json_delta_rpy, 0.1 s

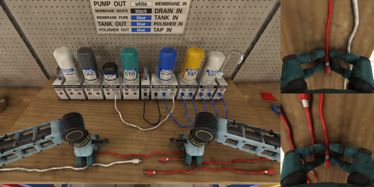R 346 -200 -8, 0 0 -100, 100 -2 0, 7, tips 19 -11 108, 19 12 108, -19 13 108, -19 -14 108. L 344 207 -8, 0 0 -100, -100 0 0, 8, tips 19 12 109, 19 -13 109, -19 -14 109, -19 14 109. Base. Head 0 45. Camera 132 0 569, 71 0 -71, 0 -100 0

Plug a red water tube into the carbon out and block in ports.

{"right": {"grip": 0.00, "thumb": {"thumb_x": 0.0, "thumb_y": 1.9, "thumb_z": 0.7}}, "left": {"grip": 0.00, "thumb": {"thumb_x": 0.0, "thumb_y": -3.1, "thumb_z": -0.4}, "index": {"index_x": 0.0, "index_y": 2.9, "index_z": -0.5}}}
